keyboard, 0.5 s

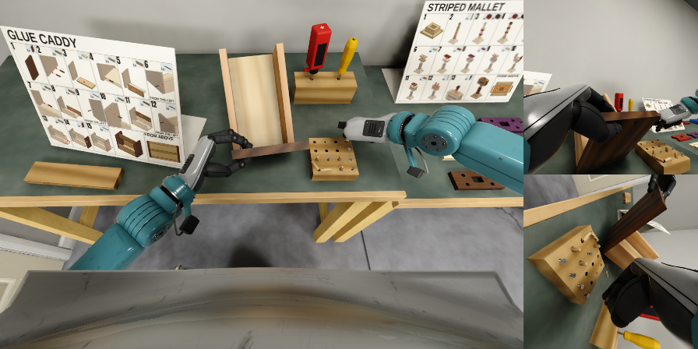R 235 478 383, 10 77 63, -99 0 15, 0, tips 21 44 80, 17 48 124, 6 44 75. L -33 399 261, 84 42 34, 7 54 -84, 11, tips 15 -35 123, 20 -61 125, 4 -61 124. Base. Head 0 62. Camera 1364, 0 88 47, 100 0 0

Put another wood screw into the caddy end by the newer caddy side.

L> a6 r17 w38 k12 l2 x11
